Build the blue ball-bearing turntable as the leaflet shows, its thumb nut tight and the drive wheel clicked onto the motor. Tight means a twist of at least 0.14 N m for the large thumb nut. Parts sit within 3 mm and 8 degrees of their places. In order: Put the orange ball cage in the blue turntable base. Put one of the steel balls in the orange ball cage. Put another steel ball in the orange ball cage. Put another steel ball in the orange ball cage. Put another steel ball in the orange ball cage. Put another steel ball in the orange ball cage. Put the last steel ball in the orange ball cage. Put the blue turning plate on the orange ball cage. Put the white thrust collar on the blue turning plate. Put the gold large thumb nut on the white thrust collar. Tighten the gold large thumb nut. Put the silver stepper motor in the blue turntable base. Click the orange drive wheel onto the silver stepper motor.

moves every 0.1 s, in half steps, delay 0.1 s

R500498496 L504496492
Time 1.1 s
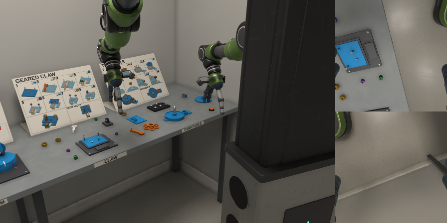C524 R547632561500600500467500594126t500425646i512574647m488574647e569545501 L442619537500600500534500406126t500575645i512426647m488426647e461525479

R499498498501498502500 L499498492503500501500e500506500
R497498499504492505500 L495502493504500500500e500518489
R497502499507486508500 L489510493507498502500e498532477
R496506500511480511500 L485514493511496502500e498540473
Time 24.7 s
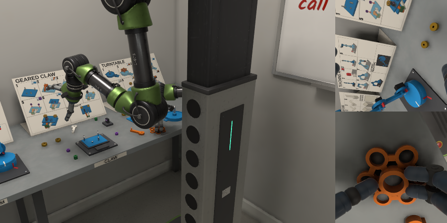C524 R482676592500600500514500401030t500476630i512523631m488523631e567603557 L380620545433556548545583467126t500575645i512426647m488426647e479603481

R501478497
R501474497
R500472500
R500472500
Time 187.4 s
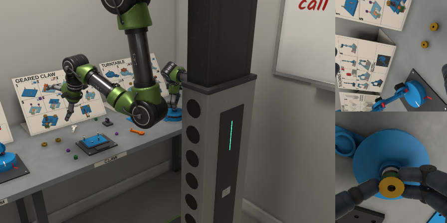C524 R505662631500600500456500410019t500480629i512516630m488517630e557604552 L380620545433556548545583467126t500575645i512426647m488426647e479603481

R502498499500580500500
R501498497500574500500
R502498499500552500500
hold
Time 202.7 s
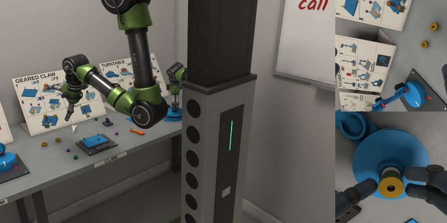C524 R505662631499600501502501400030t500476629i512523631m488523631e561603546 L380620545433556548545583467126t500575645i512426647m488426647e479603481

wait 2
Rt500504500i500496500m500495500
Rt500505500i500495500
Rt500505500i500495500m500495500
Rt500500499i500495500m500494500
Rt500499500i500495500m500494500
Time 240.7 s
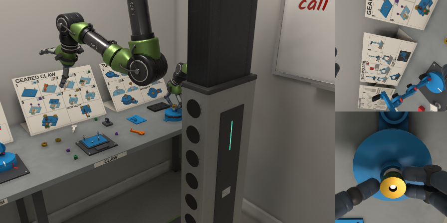C524 R505663631500600500571500430027t500478629i512521630m488522631e554567552 L380582545433556548545583467126t500575645i512426647m488426647e479566481

hold
R501500497500492500500
R500500496500474500500
R500500496500450500500
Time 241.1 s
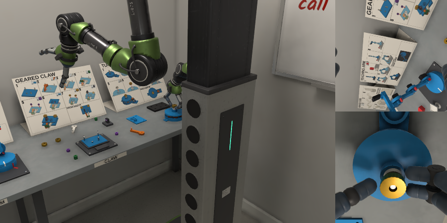C524 R505663631500600500573500431032t500475629i512524630m488524631e554567552 L380582545433556548545583467126t500575645i512426647m488426647e479566481

R499498498500422500500
R498498501501402502500
R498496501501386502500
R500498500501376502500
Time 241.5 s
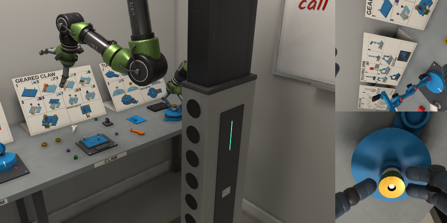C524 R505663631501600500595499470032t500475629i512524630m488524631e552567554 L380582545433556548545583467126t500575645i512426647m488426647e479566481

R499498498501372502500
R501500497500370500500
R501500497498372501500
R503500497497372499500
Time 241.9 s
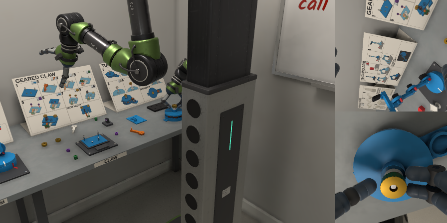C524 R504663631500600501591500542032t500475629i512524630m488524631e548568564 L380582545433556548545583467126t500575645i512426647m488426647e479566481

R503498497497372499500
R503498497499370498500
R503498497499370498500
R504498499499372498500
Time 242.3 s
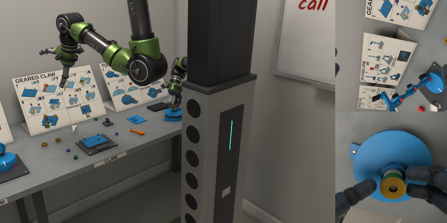C524 R505663630499600501537500593032t500475629i512524630m488524631e543566576 L380582545433556548545583467126t500575645i512426647m488426647e479566481

R504498499499372498500
R503498501501372497500
R502498499501372497500
R502498499501372497500
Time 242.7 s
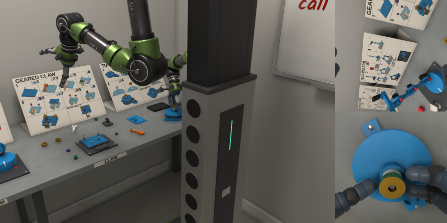C524 R505663630499600501464499593032t500475629i512524630m488524631e538564581 L380582545433556548545583467126t500575645i512426647m488426647e479566481

R501498497499372498500
R501498497499372498500
R501498497499372498500
R502498499502372499500
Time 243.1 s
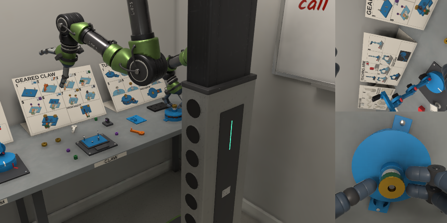C524 R505663631499600500410499544032t500475629i512524630m488524631e535565579 L380582545433556548545583467126t500575645i512426647m488426647e479566481

R502498499502372499500
R502500499502372499500
R502500499502372499500
R502500499502372499500
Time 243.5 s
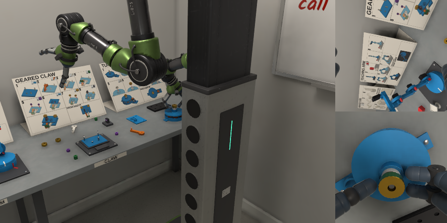C524 R505663631499600499404499471032t500475629i512524630m488524631e540567571 L380582545433556548545583467126t500575645i512426647m488426647e479566481

R502498499502372499500
R502498499503372501500
R502498499501372502500
R501498497501374502500
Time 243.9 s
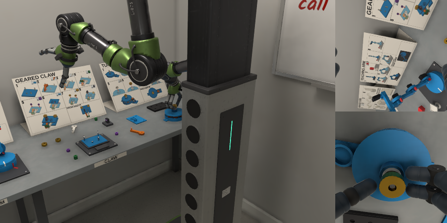C524 R505663631500600499450500413032t500475629i512524630m488524631e548568562 L380582545433556548545583467126t500575645i512426647m488426647e479566481

R499498498501380502500
R499498498503394503500
R500498500503414503500
R501498502503438503500
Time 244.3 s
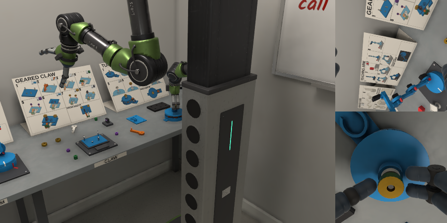C524 R505663631501600499516499401032t500475629i512524630m488524631e554567554 L380582545433556548545583467126t500575645i512426647m488426647e479566481

hold
hold
R502498499501496502500
hold
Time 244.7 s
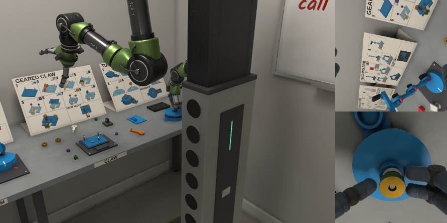C524 R505663631500600500536500407032t500475629i512524630m488524631e555567552 L380582545433556548545583467126t500575645i512426647m488426647e479566481

hold
R501500497
Rt500503500i500497500m500496499
R499500498t500505500i500495500m500494499
R500498500t500505500i500495500m500495500
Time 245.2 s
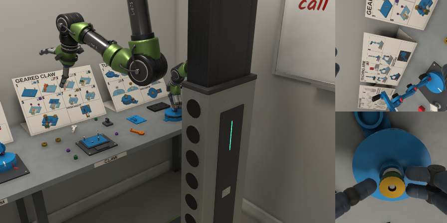C524 R505663631500600500536500407031t500476629i512524630m488523631e555567552 L380582545433556548545583467126t500575645i512426647m488426647e479566481

Rt500505500i500495500m500495500
Rt500505500i500495500m500495500
Rt500499500i500498500m500500499
Rt500502499i500499499m500499499
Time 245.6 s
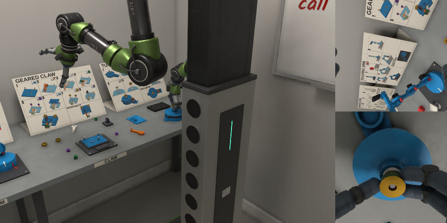C524 R505663631500600500536500407021t500481630i512518631m488518631e555567552 L380582545433556548545583467126t500575645i512426647m488426647e479566481

Rt500504497i500498498m500497498
Rt500506497i500497498m500496498
R500498500
hold
Rm500496499
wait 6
R500496500
hold
hold
R499496498500514500500
R499496498500532500500
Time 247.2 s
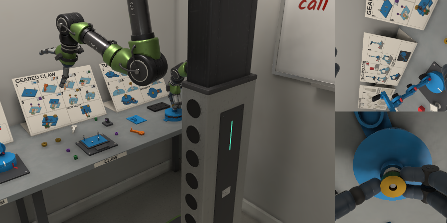C524 R505663631500600500536500407020t500482629i512518630m488518631e555567552 L380582545433556548545583467126t500575645i512426647m488426647e479566481

R501498497500554500500
R502498499500572500500
R502498499500588500500
R502498499500598500500
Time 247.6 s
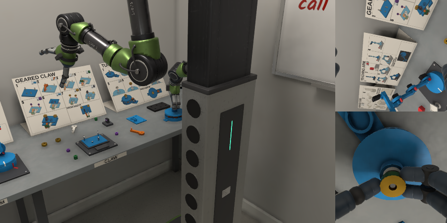C524 R505663631499600499512500401020t500482629i512518630m488518631e555567553 L380582545433556548545583467126t500575645i512426647m488426647e479566481

R502498499502602499500
R501498497501602497500
R501498497499602498500
R499498498499604498500
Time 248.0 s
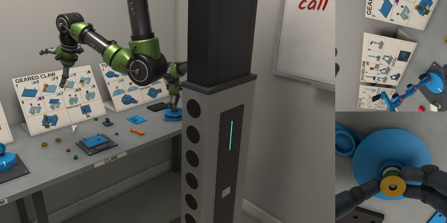C524 R505663631499600500456500410020t500482629i512518630m488518631e551568559 L380582545433556548545583467126t500575645i512426647m488426647e479566481

R499498498497604499500
R499498498499604498500
R499498498497604499500
R499498496497604499500
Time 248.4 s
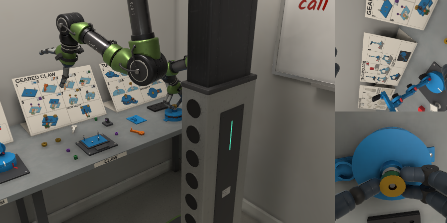C524 R505663631499600500417499444019t500481629i512518630m488517631e543567567 L380582545433556548545583467126t500575645i512426647m488426647e479566481

R499498496497602499500
R499498496498602501500
R499498496498602501500
R499498496498604501500
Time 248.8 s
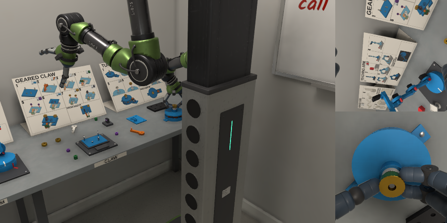C524 R505663631499600501400499508020t500481629i512518630m488517631e538566574 L380582545433556548545583467126t500575645i512426647m488426647e479566481

R499498496497604499500
R499498496498604501500
R499498496498604501500
R497498497498602501500
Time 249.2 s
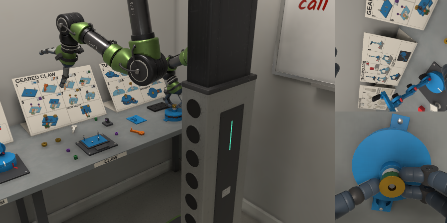C524 R505663631500600501422499563020t500481629i512517630m488517631e535565580 L380582545433556548545583467126t500575645i512426647m488426647e479566481

R497500499496602501500
R497500499497602503500
R497500499499604503500
R497500497499604503500
